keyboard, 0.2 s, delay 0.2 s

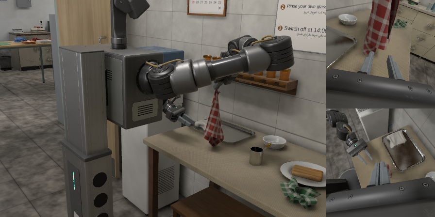R 258 358 1466, -23 74 63, 90 -9 43, 1. L 150 566 1523, 77 37 -52, -56 0 -83, 34. Base. Camera 689, 1 31 95, 100 -2 0

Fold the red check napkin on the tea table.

R> d3 r2 w4 e6 x1 L> a1 r2 s1 q4 j1
